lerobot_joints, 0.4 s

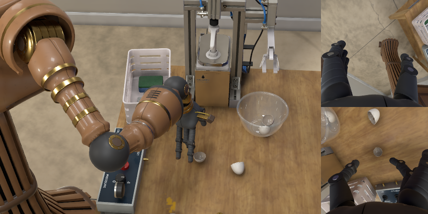R joints -22 68 119 -132 69 6, 426 -458 928, 28 -8 -96, -88 -42 -22, 74, tips 0 -47 145, 23 103 129, 0 45 146, -23 100 131. L joints -10 141 120 133 -58 112, 435 370 1225, 0 0 -100, 0 -100 0, 126, tips 0 76 145, 23 -74 147, 0 -74 147, -23 -74 147. Torso joints 842. Camera -341 -1359 2197, 41 59 -69, 79 -61 -5
{"right_j1.pos": -21.6, "right_j2.pos": 67.6, "right_j3.pos": 119.3, "right_j4.pos": -132.1, "right_j5.pos": 69.3, "right_j6.pos": 5.8, "right_grip.pos": 59, "right_thumb_x.pos": 0.0, "right_thumb_y.pos": -47.4, "right_thumb_z.pos": 144.8, "right_index_x.pos": 23.0, "right_index_y.pos": 102.8, "right_index_z.pos": 128.7, "right_middle_x.pos": 0.0, "right_middle_y.pos": 44.6, "right_middle_z.pos": 146.4, "right_ring_x.pos": -23.0, "right_ring_y.pos": 100.3, "right_ring_z.pos": 131.2, "left_j1.pos": -10.0, "left_j2.pos": 141.0, "left_j3.pos": 120.4, "left_j4.pos": 132.7, "left_j5.pos": -57.6, "left_j6.pos": 112.2, "left_grip.pos": 100, "left_thumb_x.pos": 0.0, "left_thumb_y.pos": 75.8, "left_thumb_z.pos": 144.9, "left_index_x.pos": 23.0, "left_index_y.pos": -74.1, "left_index_z.pos": 146.5, "left_middle_x.pos": 0.0, "left_middle_y.pos": -74.1, "left_middle_z.pos": 146.5, "left_ring_x.pos": -23.0, "left_ring_y.pos": -74.1, "left_ring_z.pos": 146.5, "t1.pos": 842.4}

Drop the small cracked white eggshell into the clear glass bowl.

{"right_j1.pos": -32.1, "right_j2.pos": 67.9, "right_j3.pos": 117.2, "right_j4.pos": -142.4, "right_j5.pos": 49.2, "right_j6.pos": -21.8, "right_grip.pos": 59, "right_thumb_x.pos": 0.0, "right_thumb_y.pos": -47.2, "right_thumb_z.pos": 144.3, "right_index_x.pos": 23.0, "right_index_y.pos": 103.3, "right_index_z.pos": 128.1, "right_middle_x.pos": 0.0, "right_middle_y.pos": 45.1, "right_middle_z.pos": 146.4, "right_ring_x.pos": -23.0, "right_ring_y.pos": 103.5, "right_ring_z.pos": 128.1, "left_j1.pos": -10.0, "left_j2.pos": 140.9, "left_j3.pos": 120.5, "left_j4.pos": 132.6, "left_j5.pos": -57.6, "left_j6.pos": 112.3, "left_grip.pos": 100, "left_thumb_x.pos": 0.0, "left_thumb_y.pos": 75.8, "left_thumb_z.pos": 144.9, "left_index_x.pos": 23.0, "left_index_y.pos": -74.1, "left_index_z.pos": 146.5, "left_middle_x.pos": 0.0, "left_middle_y.pos": -74.1, "left_middle_z.pos": 146.5, "left_ring_x.pos": -23.0, "left_ring_y.pos": -74.1, "left_ring_z.pos": 146.5, "t1.pos": 842.4}
